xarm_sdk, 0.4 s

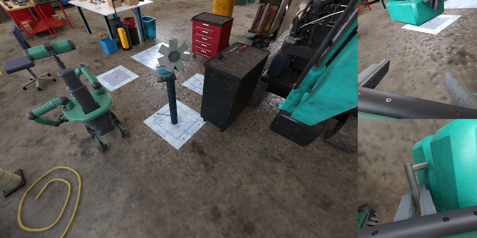R 477 35 277, 29 1 -96, 96 1 29, 11. L 295 295 230, 75 -52 -40, -66 -64 -40, 110. Base. Camera -1800 6 1703, 51 -40 -76, -66 -75 -4
right.set_servo_cartesian([476.6, 35.4, 277.2, 163.0, -0.3, 90.8])
right.set_gripper_position(88)
left.set_servo_cartesian([295.3, 294.8, 230.0, -134.5, -55.6, -85.8])
left.set_gripper_position(850)
base.move(0.0, 0.0, 0.0)

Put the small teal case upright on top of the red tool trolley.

right.set_servo_cartesian([477.8, 34.7, 282.2, 160.0, -0.1, 90.7])
right.set_gripper_position(0)
left.set_servo_cartesian([294.7, 294.5, 230.7, -134.3, -55.6, -85.9])
base.move(61.8, 0.9, -1.0)
